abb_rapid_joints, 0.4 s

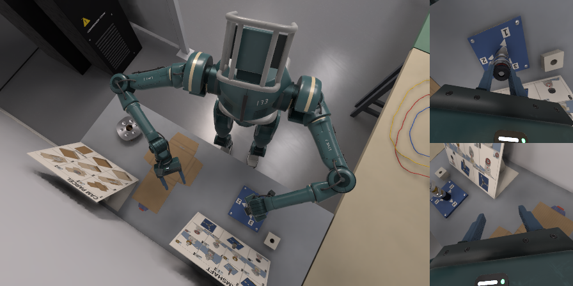R joints 70 73 -88 123 -123 37 26, 474 -219 189, 58 40 -71, 58 -81 1, 72. L joints 91 34 -108 95 -90 72 -167, 475 148 135, 0 -1 -100, 74 67 -1, 32. Torso joints 507. Base. Camera 534 50 1304, -25 -13 -96, -28 96 -5
T_ROB_R: MoveAbsJ [70.4,72.9,-87.6,122.9,-122.9,37.3,26.2], vmax, fine, tool0;
T_ROB_R: g_MoveTo 72.2;
T_ROB_L: MoveAbsJ [91.2,34.4,-108.0,94.7,-89.9,72.5,-167.4], vmax, fine, tool0;
T_ROB_L: g_MoveTo 31.6;
Set_torso [507.1];
Set_base [0.0,0.0,0.0];

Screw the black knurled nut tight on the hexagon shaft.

T_ROB_L: MoveAbsJ [91.3,34.5,-108.0,95.0,-90.4,72.2,-166.6], vmax, fine, tool0;
T_ROB_L: g_MoveTo 45.6;
